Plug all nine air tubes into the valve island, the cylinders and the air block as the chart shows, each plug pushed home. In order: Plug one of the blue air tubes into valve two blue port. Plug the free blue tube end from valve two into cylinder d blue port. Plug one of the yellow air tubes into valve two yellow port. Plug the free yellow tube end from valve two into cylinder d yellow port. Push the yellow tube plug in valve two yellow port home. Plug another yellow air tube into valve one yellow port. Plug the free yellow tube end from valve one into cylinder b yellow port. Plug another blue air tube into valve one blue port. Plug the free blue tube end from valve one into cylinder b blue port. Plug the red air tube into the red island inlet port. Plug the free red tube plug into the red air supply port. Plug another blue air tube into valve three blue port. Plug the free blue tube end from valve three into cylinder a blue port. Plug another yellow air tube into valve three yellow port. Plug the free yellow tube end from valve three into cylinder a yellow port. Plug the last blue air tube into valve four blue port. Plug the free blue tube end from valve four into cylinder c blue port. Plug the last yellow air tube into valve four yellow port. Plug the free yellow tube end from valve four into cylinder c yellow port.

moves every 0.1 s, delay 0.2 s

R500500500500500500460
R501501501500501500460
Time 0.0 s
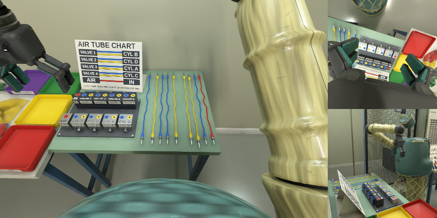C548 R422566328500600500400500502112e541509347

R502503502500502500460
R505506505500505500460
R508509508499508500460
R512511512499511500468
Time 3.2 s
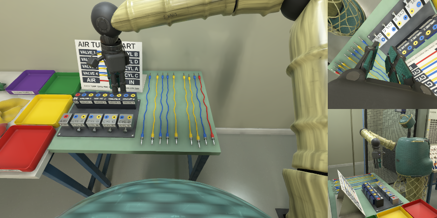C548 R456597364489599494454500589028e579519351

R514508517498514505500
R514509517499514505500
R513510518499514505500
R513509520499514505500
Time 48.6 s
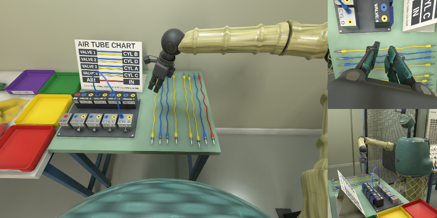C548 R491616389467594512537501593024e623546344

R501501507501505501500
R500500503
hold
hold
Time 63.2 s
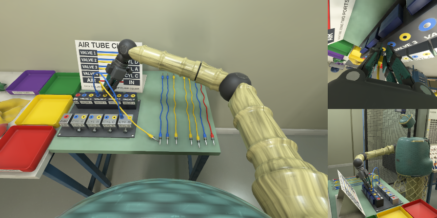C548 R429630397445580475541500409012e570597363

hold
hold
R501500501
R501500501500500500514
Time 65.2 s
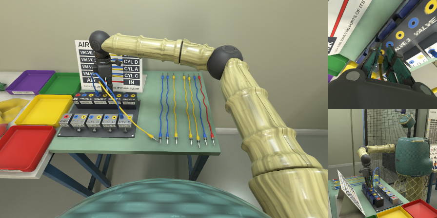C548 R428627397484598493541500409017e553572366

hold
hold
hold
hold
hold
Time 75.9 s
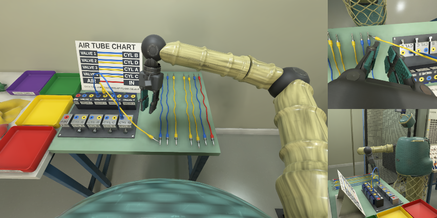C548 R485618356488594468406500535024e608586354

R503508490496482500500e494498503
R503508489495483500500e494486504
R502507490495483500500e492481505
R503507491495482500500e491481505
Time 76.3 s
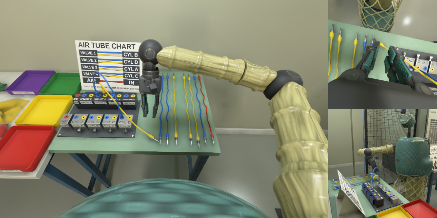C548 R487621352497592460400500508024e605588355

R503508492495482499500e490480505
R502509492495483499500e487480506
R501511492495483499500e484480507
R501511493495483498500e482481506
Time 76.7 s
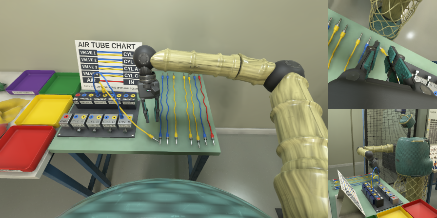C548 R488625347509588454402500481024e602580357

R500511494496483498500e479480508
R498516493496483497500e476484507
R498520495495483497500e472485507
R497522495495483496500e469486507
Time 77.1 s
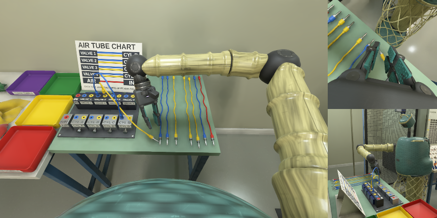C548 R489630344523584451410500456024e594572360

R497520495496484496500e468484506
R497517495497487497500e472483504
R498510497498493499500
hold
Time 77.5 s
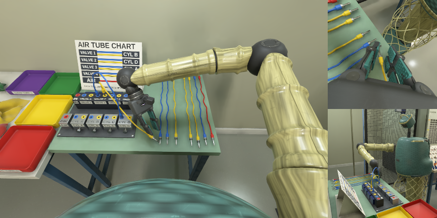C548 R488638342540579453424500435024e581565363

hold
hold
R499502499500498499500e494494501
R499504499499496499500e489489501
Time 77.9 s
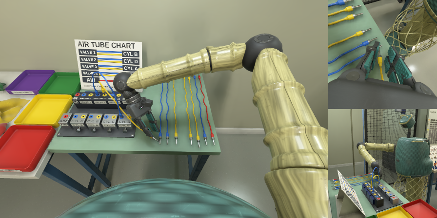C548 R487640341544577454428500430024e577562363

hold
hold
hold
hold
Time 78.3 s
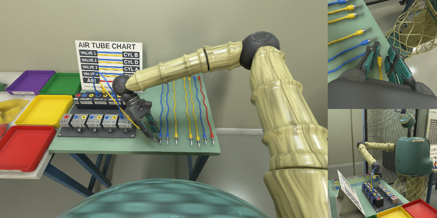C548 R487642341546576455431500428024e575560364

hold
R499502499
R500504500
R500505500
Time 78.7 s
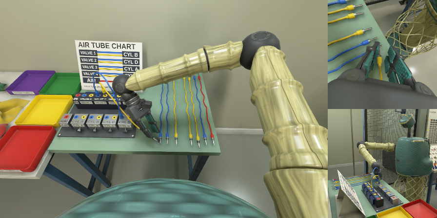C548 R487642341546577455431500428024e575560364

R499505499
R499506498
R500506499501500500500
R500505500
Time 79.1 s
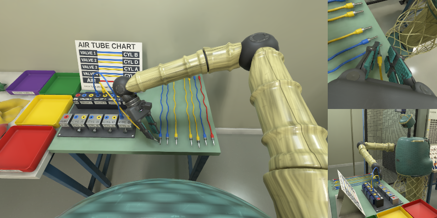C548 R487644341546577455431500428024e574562364

R499504501
R499505501
R500505501
R500505500
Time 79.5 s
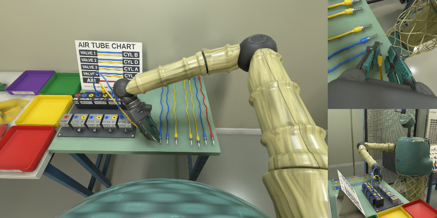C548 R487647341546577456431500428024e574563364

R499504500
R499503501
R500502501
R500501500
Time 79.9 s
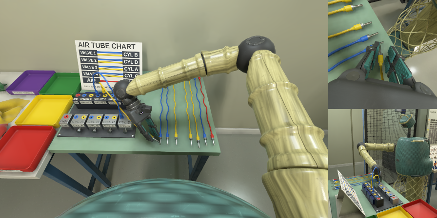C548 R486649341546577456431500428024e573564364

hold
hold
R500500500500500499475
hold
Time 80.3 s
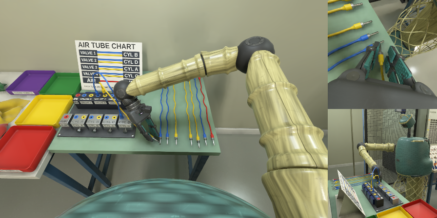C548 R486649341546577456431500428024e573564364

R500500500500500500500
hold
hold
hold
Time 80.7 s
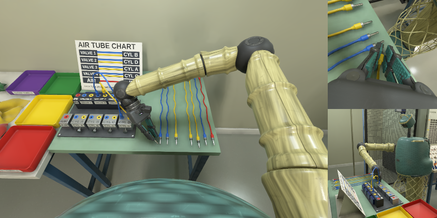C548 R487649341547577456431501428013e573564364

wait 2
R499495500501500501500
R499489500502501503500
R499480501505502505500
R499473501507503507500
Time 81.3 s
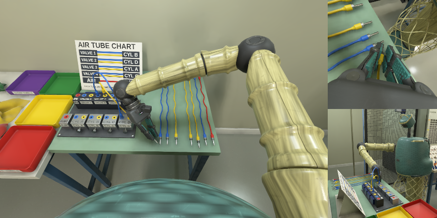C548 R486648341546578457431500428013e573564364

R497474501508505508500
R496479502509506509500
R496482504510508509500
R496483504510509508500
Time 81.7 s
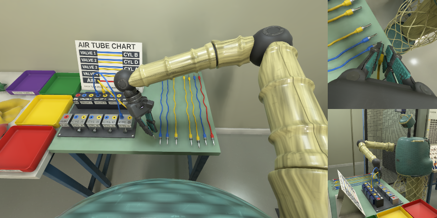C548 R485638342534586463426501432013e580556362

R497484503509510507500
R497485503509510507500
R496487503509511507500
R495490502509511506500
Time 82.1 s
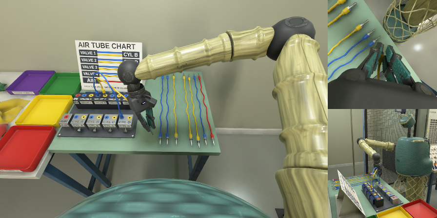C548 R484631344519594473418501443013e589549359

R495492503509511505500
R494493504510511504500
R494494503510512504500
R494494502510512504500
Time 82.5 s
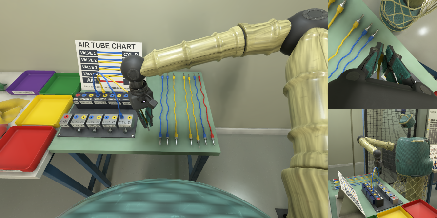C548 R482626345507599485409500458013e594544356

R494495501510511504500
R493496501510511503500
R492497501510512502500
R491497502511511502500
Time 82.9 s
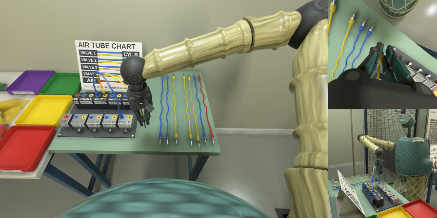C548 R479624346501600499403500475013e595538354

R491497502511511502500
R492498502511511501500
R492498503511511501500
R491499503511511500500
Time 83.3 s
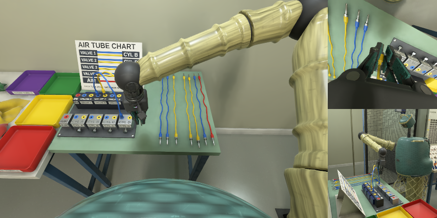C548 R476623347499599516400500492013e591531353

R490499503511511499500
R490499503511511499500e472489501
R489499504511511499500
R489500505511511499500
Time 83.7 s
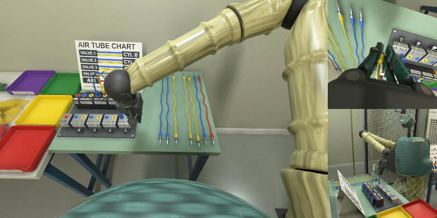C548 R471623348503595531400501509013e581524353

R487500506511511498500
R484501507511511497500
R481501509511511496500
R480503510511510496500
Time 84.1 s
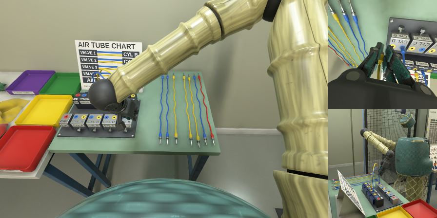C548 R466623351512588545403500526013e566520353

R482510510509507497500
R486517509507504497500
R492515506504502499500
R497510502
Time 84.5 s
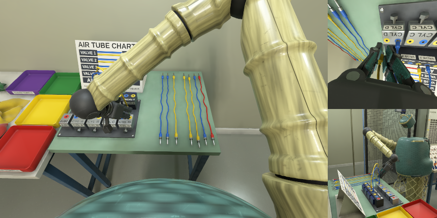C548 R459626355523580555408501538013e547518353

R500504500
R501501500500500500500
R500500500
hold
